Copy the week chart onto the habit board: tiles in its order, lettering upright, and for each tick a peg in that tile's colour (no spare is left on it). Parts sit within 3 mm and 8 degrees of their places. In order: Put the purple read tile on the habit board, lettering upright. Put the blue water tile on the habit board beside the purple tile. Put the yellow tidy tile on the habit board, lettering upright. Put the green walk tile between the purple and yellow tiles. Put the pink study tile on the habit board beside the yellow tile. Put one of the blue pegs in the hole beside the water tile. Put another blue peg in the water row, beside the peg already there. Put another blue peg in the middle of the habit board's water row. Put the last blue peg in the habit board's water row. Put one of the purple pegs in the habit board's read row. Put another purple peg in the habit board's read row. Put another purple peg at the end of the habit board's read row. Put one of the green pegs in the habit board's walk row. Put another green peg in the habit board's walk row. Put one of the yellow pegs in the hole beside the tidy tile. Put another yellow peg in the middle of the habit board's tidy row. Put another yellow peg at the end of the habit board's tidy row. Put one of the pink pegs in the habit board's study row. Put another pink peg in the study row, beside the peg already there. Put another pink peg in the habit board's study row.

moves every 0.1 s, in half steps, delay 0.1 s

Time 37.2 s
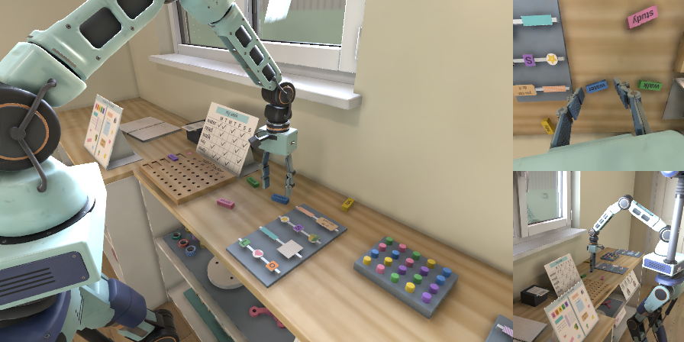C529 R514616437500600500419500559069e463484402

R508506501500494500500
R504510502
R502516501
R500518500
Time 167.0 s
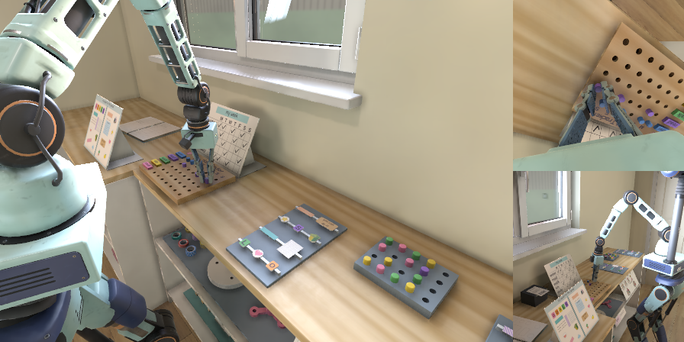C529 R457619458501599511400500509015e439474408

hold
hold
R500500500498500499514
R500500500498500499509
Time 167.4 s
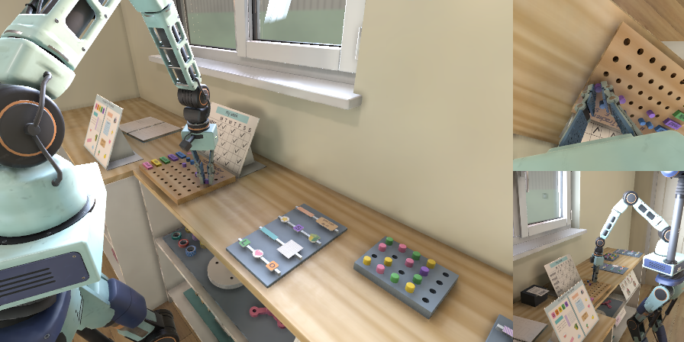C529 R457619458501599510400500509015e439474409

hold
hold
R500492500
R500472500
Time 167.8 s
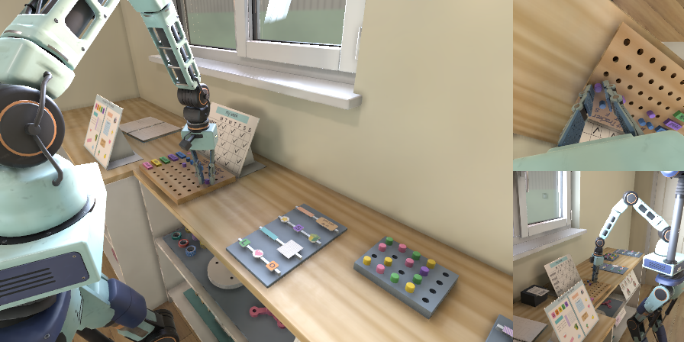C529 R457619458501600510400500509024e438474409

R510452491502504501500
R526440476500510500500
R547452457499518502500
R565478441498526504500
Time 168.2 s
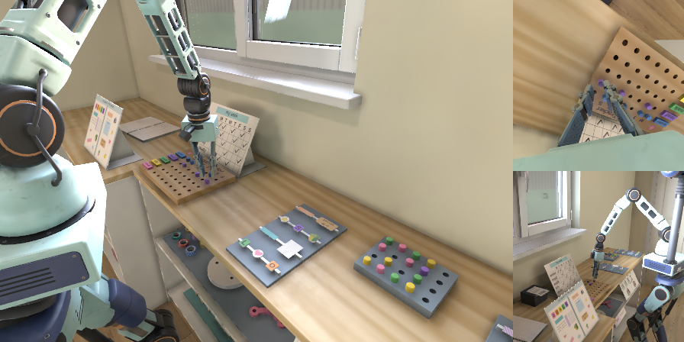C529 R460608455502599510401500515024e439466400

R578496429497530503500
R579500427497530503500
R580502426498532504500
R579500427498532504500
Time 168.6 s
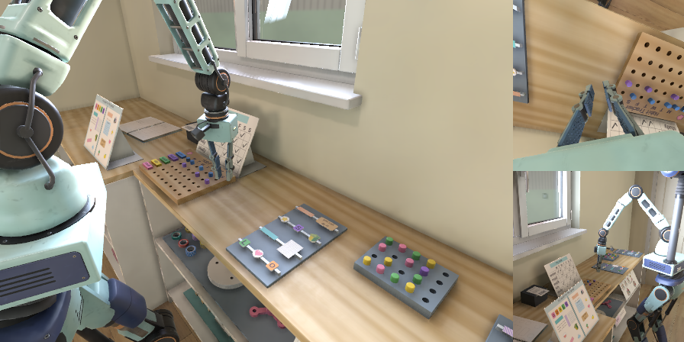C529 R477607439501600509407498536024e448464393

R579500427497530503500
R577500428497530501500
R579500427497530501500
R580500426497530501500e532508477
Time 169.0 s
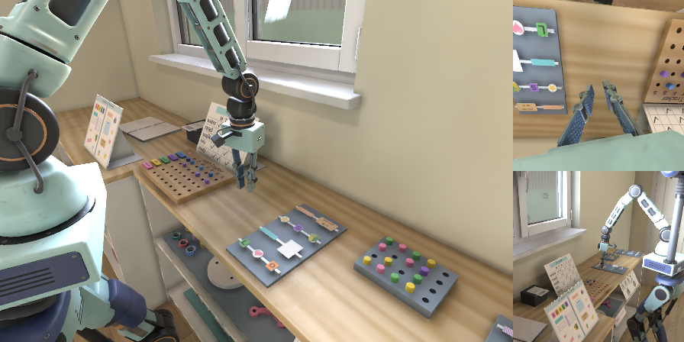C529 R494607423501600507418497558024e456464386

R579500427497532501500e533510479
R579500427497532501500e535512478
R582500426497530501500e536514476
R577502427499530502500e536518478
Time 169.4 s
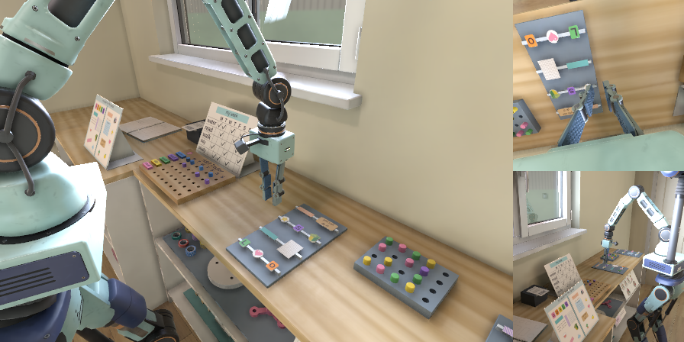C529 R512607407501600505434496575024e464467380

R580500426499532502500e535520478
R579498427497530501500e537522479
R577500427497530501500
R579502427498532499500
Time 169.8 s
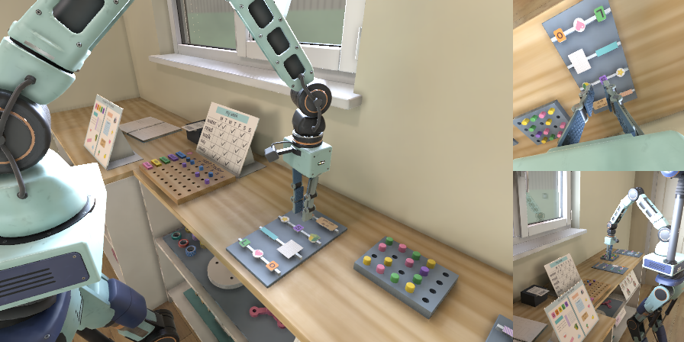C529 R529607391500600504454496589024e473472375

R579500427498532499500
R577500427497530501500
R577500427497530501500
R580500426498532499500
